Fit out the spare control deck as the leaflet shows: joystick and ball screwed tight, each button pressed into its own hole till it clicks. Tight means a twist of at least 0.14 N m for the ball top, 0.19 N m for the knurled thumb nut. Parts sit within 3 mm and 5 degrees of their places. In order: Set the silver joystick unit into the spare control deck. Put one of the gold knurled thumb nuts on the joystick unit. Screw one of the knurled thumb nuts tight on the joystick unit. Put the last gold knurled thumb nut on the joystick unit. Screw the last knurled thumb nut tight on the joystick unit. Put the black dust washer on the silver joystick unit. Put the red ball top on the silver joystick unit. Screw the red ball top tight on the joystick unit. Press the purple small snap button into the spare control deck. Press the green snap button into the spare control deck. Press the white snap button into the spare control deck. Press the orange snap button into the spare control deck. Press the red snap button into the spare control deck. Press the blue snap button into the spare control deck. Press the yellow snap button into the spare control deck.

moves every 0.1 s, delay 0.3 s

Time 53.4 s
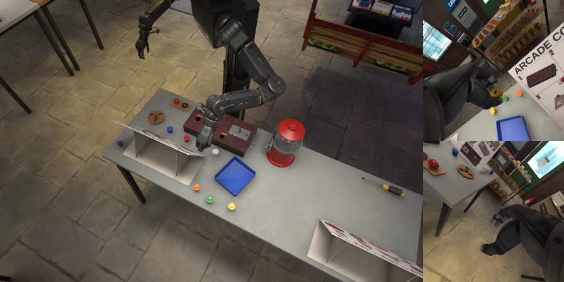C558 R390786592500600500461500408050t513508604i520571606m505571605r492534556l482533550e443726671 L490749403499600498546502589018t512478605i521448606m505447605r491464547l482465543e565720461

B495457579
B494456580
B495457579
B495459575
Lt501487497 B495462569
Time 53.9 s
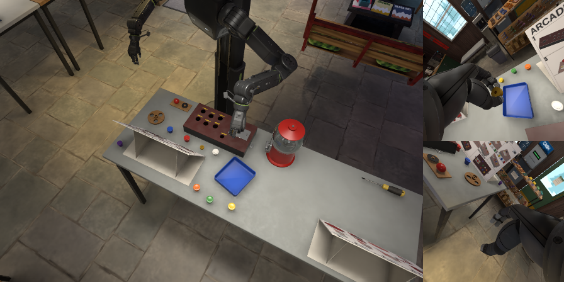C558 R381786580500600500485500401050t513508604i520571606m505571605r492534556l482533550e412726668 L525749422500600498522502597018t514478604i520448606m506447605r491464547l482465543e583720497

B495466562
B496471552
B497478541
B497484529
B498491516
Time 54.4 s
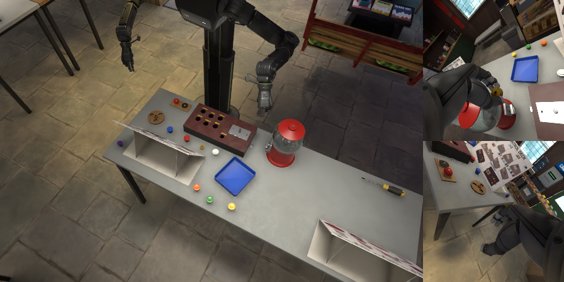C558 R375786564500600500512500401050t513508604i520571606m505571605r492534556l482533550e382726658 L555749449500600498496502600018t513478605i520448606m506447605r491464547l482465543e592720537

hold
hold
hold
hold
hold
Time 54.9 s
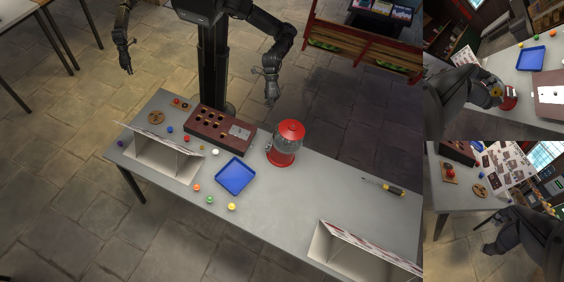C558 R373786559500600500521500402050t513508604i520571606m505571605r492534556l482533550e372726653 L563749461501600498487502599018t513478605i520448605m506447605r491464547l482465543e592720552

hold
L496507501500498500500e502494498
L493517499500497500500e504489497
L488530498500494500500e502490493
L484541497500492500500e499494488
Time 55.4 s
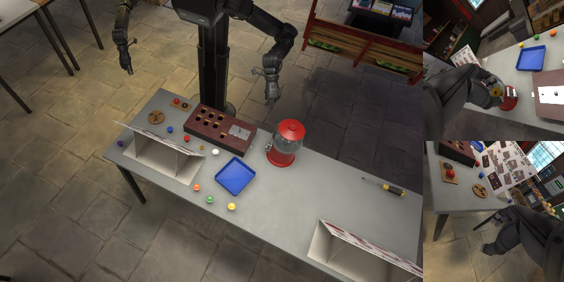C558 R373786559500600500521500402050t513508604i520571606m505571605r492534556l482533550e372726653 L563749461501600498487502599018t513478605i520448605m506447605r491464547l482465543e592720551

L480552496500489500500e495499483
L477561495499488500500
L475565494499487500500
L475567494499487501500
L476564494499487501500
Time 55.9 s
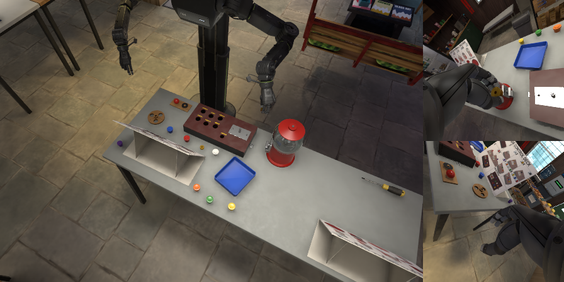C558 R374786559500600500521500402050t513508604i520571606m505571605r492534556l482533550e372726653 L559761459501600499479501598018t513478605i520448605m506447605r491464547l482465543e592717548

L477560494499489501500
L478551495499491500500
L481542496499492500500
L486532498500494500500
L491523499500496500500t500486496i498507498
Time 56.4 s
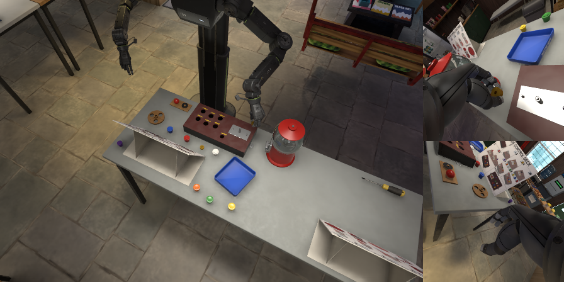C558 R374786559500600500521500402050t513508604i520571606m505571605r492534556l482533550e372726653 L550786456501600499462502593018t513478605i520448605m506447605r491464547l482465543e584727540

L495515500
L498508500
L499504501499499500500
hold
hold
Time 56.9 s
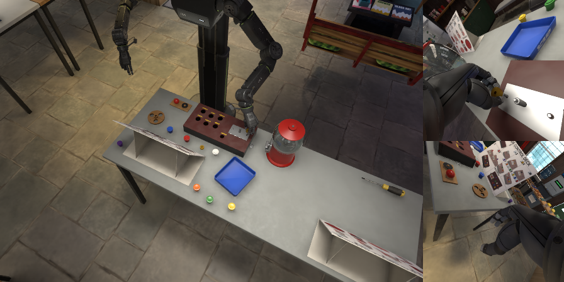C558 R373786559500600500521500402050t513508604i520571606m505571605r492534556l482533550e372726653 L545798455501600499455502589018t513478604i520448606m506446605r491464547l482465543e575738539

hold
hold
Le498503501
Le493511506
Le487519512
Le484522513
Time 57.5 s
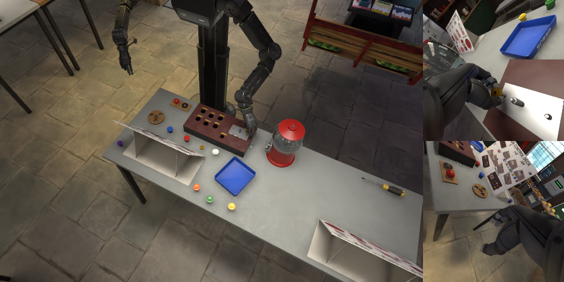C558 R373786559500600500521500402050t513508604i520571606m505571605r492534556l482533550e372726653 L545800455501600498454502589018t512478604i520448606m506446605r491464547l482465543e574739539

L501499501
hold
L501499501500500500500t502487497i499507498
L501500501
hold
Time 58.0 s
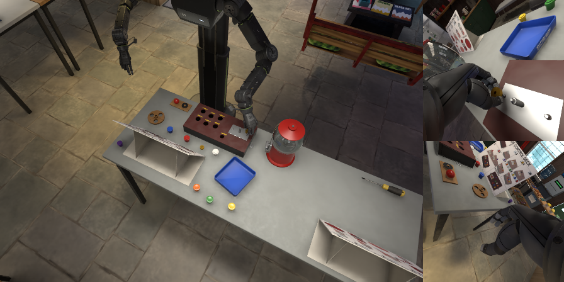C558 R373786559500600500521500402050t513508604i520571606m505571605r492534556l482533550e372726653 L545799455501600498455502589018t512478604i520448606m506446605r491464547l482465543e570744543

hold
hold
L500501501
L500502500
L500503500
hold
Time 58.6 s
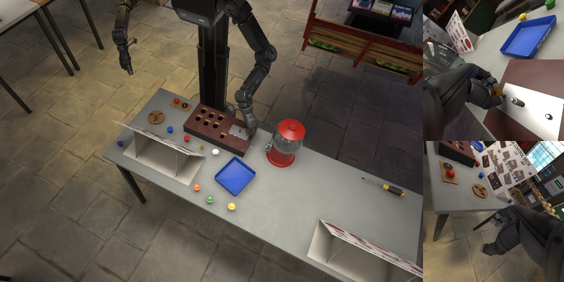C558 R373786559500600500521500402050t513508604i520571606m505571605r492534556l482533550e372726653 L545800455501600498455502589018t513478605i520448606m506446605r491464547l482465543e570745543

hold
hold
L500499501
hold
hold
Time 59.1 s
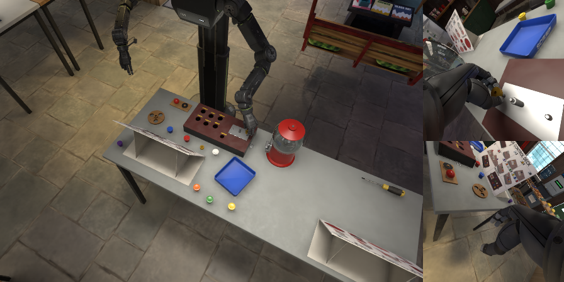C558 R373786559500600500521500402050t513508604i520571606m505571605r492534556l482533550e372726653 L545801455501600498455502589018t513478605i520448606m506446605r491464547l482465543e569745543

L500501501
L501502500
L501503500
L501503500
L501503501
L501503501
L501503501
L501503501
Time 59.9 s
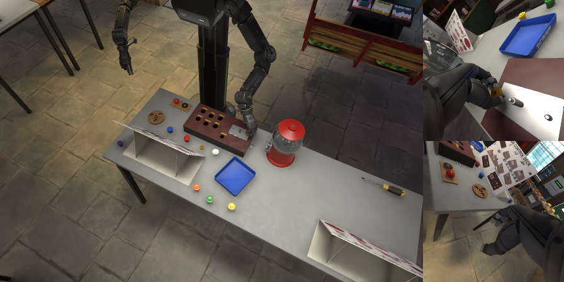C558 R373786559500600500521500402050t513508604i520571606m505571605r492534556l482533550e372726653 L545801454501600498455502589018t513478605i520448606m506446605r491464547l482465543e569746543

hold
L500501500
hold
hold
hold
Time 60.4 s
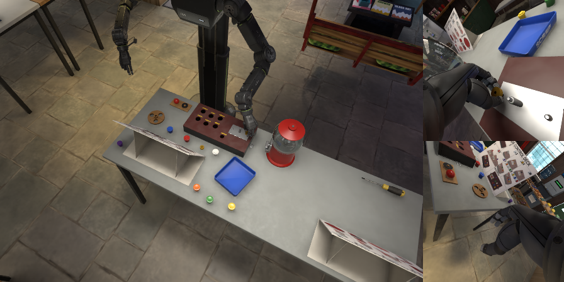C558 R373786559500600500521500402050t513508604i520571606m505571605r492534556l482533550e372726653 L545803454501600498455502589018t513478605i520448606m506446605r491464547l482465543e569746543

L501501501t502485496m499507498
L501503501t502484495i499508497m499507497
L501505502
L501505502500503500500
L501504502500523500500
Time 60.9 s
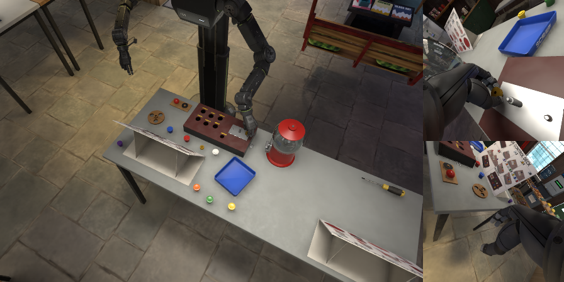C558 R373786559500600500521500402050t513508604i520571606m505571605r492534556l482533550e372726653 L545803454501600498455502589018t513478605i520448606m506446605r491464547l482465543e568746543

L500502502500545500500
L499502503501563500500
L499502503501568501500
L500501502500563501500
L503500502500553501500t502487496i498509497m500509497
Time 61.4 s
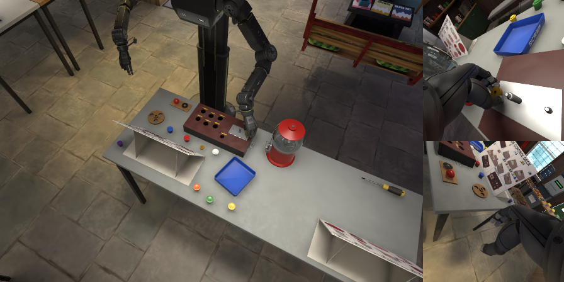C558 R373786559500600500521500402050t513508604i520571606m505571605r492534556l482533550e372726653 L545805455501600498471502596017t514477604i520448605m505447605r491464547l482465543e572743543

L506498500499546501500i499506498m500511496
L507496499498545500500
L506496498498550501500
L504496498498557502500t496489497
L502497499499563503500
